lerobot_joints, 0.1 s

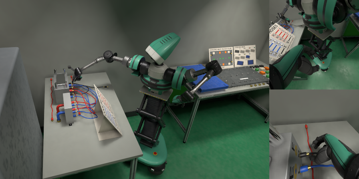R joints 66 97 -95 62 -113 68 -27, 184 -851 929, 24 -42 -88, -95 -28 -13, 28, tips 15 25 124, 24 69 125, 6 68 125, -10 40 66, -22 39 59. L joints -2 132 0 117 -20 88 94, 254 290 1143, -35 20 -92, 32 94 9, 29, tips 15 -25 124, 24 -69 125, 7 -68 125, -10 -40 66, -21 -39 60. Torso joints 320. Base. Camera 1541 466 2093, -76 -34 -56, -45 89 8
{"right_j1.pos": 65.7, "right_j2.pos": 96.7, "right_j3.pos": -94.7, "right_j4.pos": 61.6, "right_j5.pos": -113.2, "right_j6.pos": 68.2, "right_j7.pos": -27.2, "right_grip.pos": 29, "right_thumb_x.pos": 14.7, "right_thumb_y.pos": 25.4, "right_thumb_z.pos": 124.3, "right_index_x.pos": 24.0, "right_index_y.pos": 68.5, "right_index_z.pos": 125.1, "right_middle_x.pos": 6.3, "right_middle_y.pos": 68.3, "right_middle_z.pos": 124.9, "right_ring_x.pos": -9.8, "right_ring_y.pos": 40.2, "right_ring_z.pos": 66.1, "right_little_x.pos": -21.6, "right_little_y.pos": 38.8, "right_little_z.pos": 59.4, "left_j1.pos": -1.8, "left_j2.pos": 131.9, "left_j3.pos": 0.0, "left_j4.pos": 117.4, "left_j5.pos": -19.9, "left_j6.pos": 88.1, "left_j7.pos": 94.2, "left_grip.pos": 30, "left_thumb_x.pos": 15.2, "left_thumb_y.pos": -24.9, "left_thumb_z.pos": 124.2, "left_index_x.pos": 24.1, "left_index_y.pos": -68.8, "left_index_z.pos": 124.8, "left_middle_x.pos": 6.5, "left_middle_y.pos": -68.4, "left_middle_z.pos": 125.3, "left_ring_x.pos": -9.9, "left_ring_y.pos": -40.1, "left_ring_z.pos": 66.2, "left_little_x.pos": -21.2, "left_little_y.pos": -38.9, "left_little_z.pos": 59.8, "t1.pos": 319.8, "forward.pos": 0.0, "left.pos": 0.0, "turn_left.pos": 0.0}

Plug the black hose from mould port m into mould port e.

{"right_j1.pos": 74.4, "right_j2.pos": 100.8, "right_j3.pos": -94.2, "right_j4.pos": 67.4, "right_j5.pos": -116.3, "right_j6.pos": 80.2, "right_j7.pos": -23.5, "right_grip.pos": 29, "right_thumb_x.pos": 14.8, "right_thumb_y.pos": 25.2, "right_thumb_z.pos": 123.7, "right_index_x.pos": 24.0, "right_index_y.pos": 68.6, "right_index_z.pos": 125.0, "right_middle_x.pos": 6.3, "right_middle_y.pos": 69.0, "right_middle_z.pos": 125.1, "right_ring_x.pos": -9.9, "right_ring_y.pos": 39.5, "right_ring_z.pos": 65.7, "right_little_x.pos": -21.4, "right_little_y.pos": 38.9, "right_little_z.pos": 59.4, "left_j1.pos": -2.0, "left_j2.pos": 131.9, "left_j3.pos": 0.0, "left_j4.pos": 117.4, "left_j5.pos": -20.0, "left_j6.pos": 88.0, "left_j7.pos": 94.1, "left_grip.pos": 30, "left_thumb_x.pos": 15.2, "left_thumb_y.pos": -24.7, "left_thumb_z.pos": 124.2, "left_index_x.pos": 24.3, "left_index_y.pos": -68.6, "left_index_z.pos": 124.9, "left_middle_x.pos": 6.5, "left_middle_y.pos": -69.1, "left_middle_z.pos": 125.4, "left_ring_x.pos": -10.0, "left_ring_y.pos": -40.1, "left_ring_z.pos": 66.3, "left_little_x.pos": -21.0, "left_little_y.pos": -39.5, "left_little_z.pos": 59.3, "t1.pos": 320.9, "forward.pos": 0.1, "left.pos": -0.1, "turn_left.pos": 0.0}
